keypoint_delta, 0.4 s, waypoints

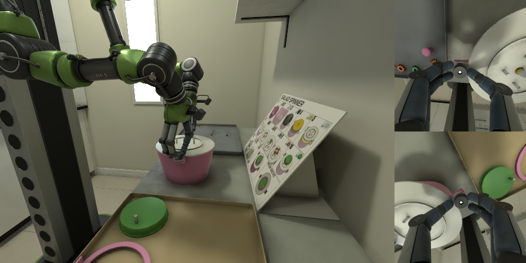R -54 203 471, -3 100 -6, -55 -7 -83, 26, tips 0 -21 145, 12 21 146, -12 22 146. L -31 203 698, 0 100 6, -18 6 -98, 24, tips 0 21 144, 12 -20 146, -12 -20 146. Base. Camera 336, 0 29 96, 100 1 0

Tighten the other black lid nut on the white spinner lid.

R493500499471499511554500492t500497500i500501500m500501500 L506500503531500499450500488t500502501i500497501m500498501 B500500500
